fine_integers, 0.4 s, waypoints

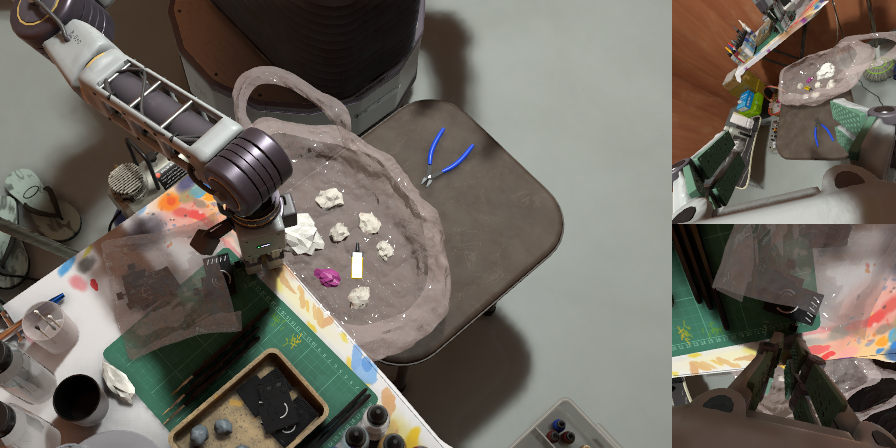R 610 -532 702, 0 -2 -100, -92 40 -1, 13. L 489 16 775, 48 -71 -51, -86 -29 -41, 112. Camera 980 -718 1698, -31 27 -91, 64 77 1
61020,-53165,70167,17184,-26168,305,1338,48850,1568,77541,18886,-17148,14050,11200

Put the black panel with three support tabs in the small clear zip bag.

60851,-53473,70193,17173,-26186,299,0,48848,1575,77543,18877,-17141,14068,11200
